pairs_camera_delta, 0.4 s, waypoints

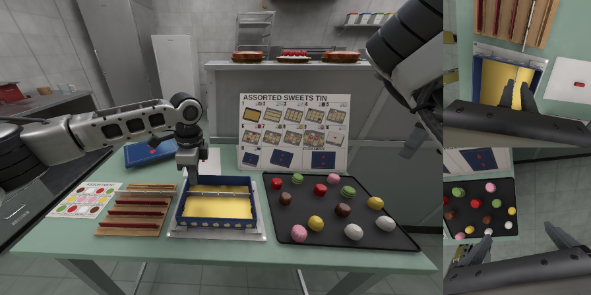R 488 9 366, 0 84 54, 99 -6 9, 110. L -81 88 461, 0 84 54, 4 -54 84, 16. Base. Camera 1274, 0 -84 -54

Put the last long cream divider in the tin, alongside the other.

R: position x=+0 y=+0 z=+0 | L: position x=-162 y=+12 z=+11 rotation rx=-0.4 ry=-0.8 rz=-0.6 grip=+6 | base forward=+0 left=+0 turn_left=+0.0
